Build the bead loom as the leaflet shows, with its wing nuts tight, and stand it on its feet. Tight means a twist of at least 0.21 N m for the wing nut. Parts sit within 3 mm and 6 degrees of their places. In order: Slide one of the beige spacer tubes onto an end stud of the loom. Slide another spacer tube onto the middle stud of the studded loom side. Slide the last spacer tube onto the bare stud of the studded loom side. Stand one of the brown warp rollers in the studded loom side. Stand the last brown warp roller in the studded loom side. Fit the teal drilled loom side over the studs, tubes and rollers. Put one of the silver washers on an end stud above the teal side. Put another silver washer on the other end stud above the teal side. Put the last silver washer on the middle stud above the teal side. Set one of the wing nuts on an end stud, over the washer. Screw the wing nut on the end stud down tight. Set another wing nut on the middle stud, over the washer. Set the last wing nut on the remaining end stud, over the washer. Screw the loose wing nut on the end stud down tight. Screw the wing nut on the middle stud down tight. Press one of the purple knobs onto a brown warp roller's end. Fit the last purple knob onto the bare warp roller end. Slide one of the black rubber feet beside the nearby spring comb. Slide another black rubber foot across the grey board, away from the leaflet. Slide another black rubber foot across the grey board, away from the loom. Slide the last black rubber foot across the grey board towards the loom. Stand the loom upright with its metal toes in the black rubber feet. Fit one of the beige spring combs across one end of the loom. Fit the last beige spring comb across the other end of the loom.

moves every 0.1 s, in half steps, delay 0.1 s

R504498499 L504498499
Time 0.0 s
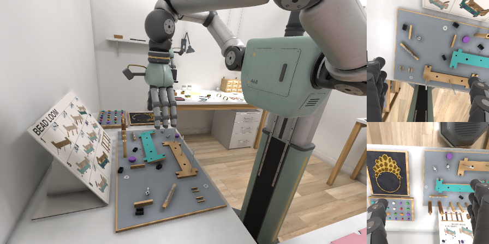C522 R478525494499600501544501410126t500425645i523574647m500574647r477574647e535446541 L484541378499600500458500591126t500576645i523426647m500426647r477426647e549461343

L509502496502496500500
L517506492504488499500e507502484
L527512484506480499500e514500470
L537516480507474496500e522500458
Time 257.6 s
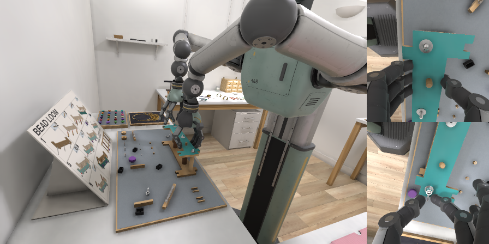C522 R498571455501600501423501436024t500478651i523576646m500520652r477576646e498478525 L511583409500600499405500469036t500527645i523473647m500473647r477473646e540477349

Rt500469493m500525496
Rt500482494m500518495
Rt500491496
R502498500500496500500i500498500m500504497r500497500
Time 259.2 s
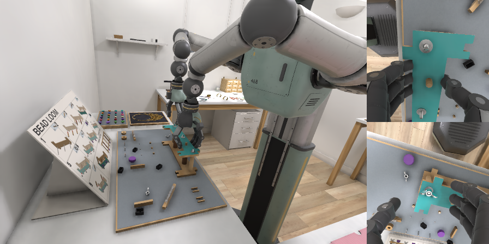C522 R497571456500600500571501430076t500447645i523542647m500541647r477541647e498476524 L511583409500600499405500469036t500527645i523473647m500473647r477473646e540477349

R502500500500396500500t500511500i500488500m500488500r500488500e500498498
R502500500500398500500t500510500i500488500m500488500r500488500e498498498
R504498499498396500500t500510500i500488500m500488500r500488500e500498498
R503498497498396500500t500511500i500488500m500488500r500488500e500496498
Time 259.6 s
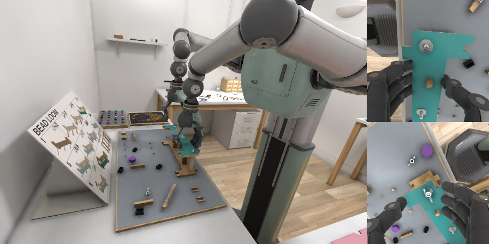C522 R497572455500600500600500499051t500458645i523528647m500527647r477527647e498476523 L511583409500600499405500469036t500527645i523473647m500473647r477473646e540477349

R502498498500396500500t500512500i500493500m500494500r500495500e499498496
R502498498500396502500t500512500i500494500m500494500r500495500e499498496
R502498500500396502500t500512500i500496500r500496500e500496498
R502500500500398500500t500512500e500496498
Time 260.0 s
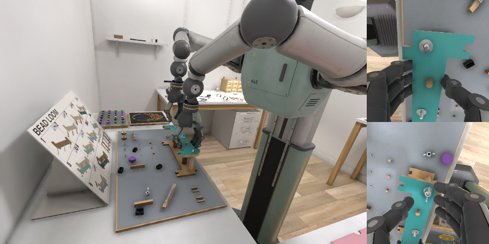C522 R496572454500600499565501576026t500472645i523517647m500516647r477517647e498475523 L511583409500600499405500469036t500527645i523473647m500473647r477473646e540477349

R504500499500396500500t500503499i500497499m500498499e500498498
R503498497498396500500t500511496i500493498m500494498r500493498e500498498
R502498498500396500500t500503500i500499500m500500499r500499500e498496498
R502500500500398500500t500503500m500501500r500501500e499496496
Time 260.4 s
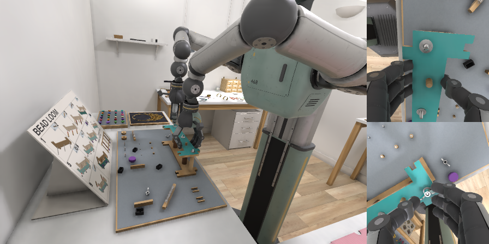C522 R497572454501600499502501600016t500479644i523513646m500513646r477513646e498474523 L511583409500600499405500469036t500527645i523473647m500473647r477473646e540477349

R504500499500398500500t500501502m500503501e500498498
R504498499500396500500t500504499i500498499m500498500r500498499e500498498
R502498500500396500500t500512495i500494497m500494498r500493497e500496498
R502498500498400500500t500501500i500501500m500501500r500501500e500496498
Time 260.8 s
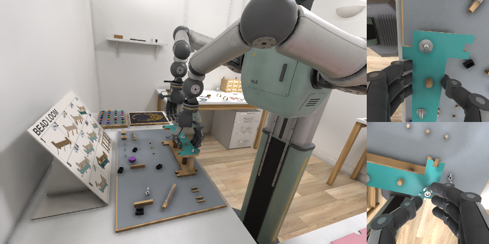C522 R497572454502600500425501566011t500484644i523512646m500512646r477512646e498473522 L511583409500600499405500469036t500527645i523473647m500473647r477473646e540478349

R502498498498420500500m500503501e500498498
R502500498500442500500
R502506500500468500500r500502501
R504512499t500499501
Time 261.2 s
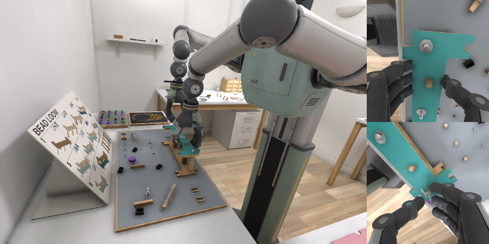C522 R497572454502600500402502518011t500485644i523513646m500514647r477514646e498473522 L511583409500600499405500469036t500527645i523473647m500473647r477473646e540477349

R504518499
R502518500
R502514500
R502510500
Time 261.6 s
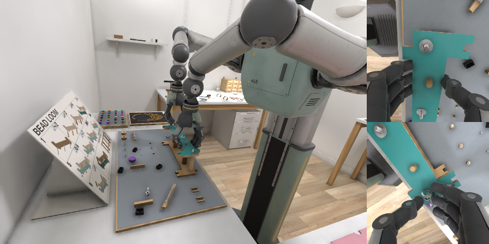C522 R498576454502600500401502516012t500484645i523513646m500514647r477514647e497474522 L511583409500600499405500469036t500527645i523473647m500473647r477473646e540477349

R504506499
hold
R502498500
hold
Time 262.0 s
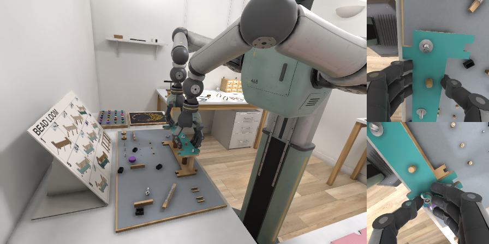C522 R498577454502600500401502516012t500484645i523513646m500514647r477514647e496475521 L511583409500600499405500469036t500527645i523473647m500473647r477473646e540477349

R502498500500502502500
R502498500500516502500
R502498500500534500500
R502498500500556500500
R504498499500572500500e499500496
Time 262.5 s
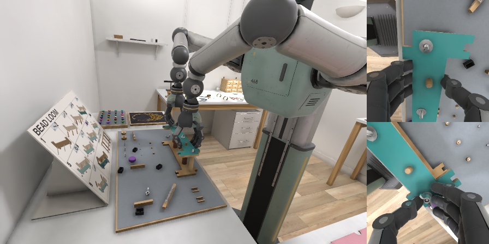C522 R497577454501600500406501534012t500484645i523513646m500514647r477514647e496476522 L511583409500600499405500469036t500527645i523473647m500473647r477473646e540477349

R504498499500578500500e499498496
R502498498500578500500e500502498
R500498498500580500500e498504498
R502498498500578500500e498504498
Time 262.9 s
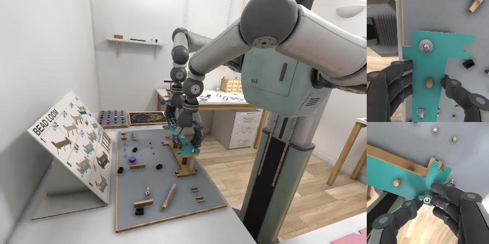C522 R497577454501600499440501580013t500484645i523513646m500514647r477514647e496476522 L511583409500600499405500469037t500527645i523473647m500473647r477473646e540477349

R502500500500562500500
R502500500502546500500
R502498500502524500500
R502498500500508500500
